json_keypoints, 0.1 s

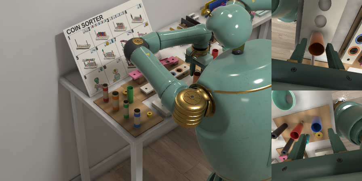R 375 -272 125, 0 -1 -100, -100 0 0, 50. L 372 -77 69, 0 -1 -100, 100 1 0, 44. Base. Camera -605 1068 1241, 59 -49 -64, -64 -77 0
{"right": {"points": [375.1, -271.5, 244.8, 410.5, -272.0, 124.8, 340.0, -272.2, 124.7]}, "left": {"points": [372.7, -76.4, 189.2, 404.5, -76.8, 69.1, 340.2, -77.5, 69.3]}, "base": [0.0, 0.0, 0.000]}

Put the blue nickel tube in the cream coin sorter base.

{"right": {"points": [374.9, -271.3, 244.9, 410.3, -271.9, 124.9, 339.9, -272.0, 124.8]}, "left": {"points": [371.5, -76.5, 194.3, 403.5, -77.0, 74.2, 339.2, -77.6, 74.3]}, "base": [0.0, 0.1, 0.000]}
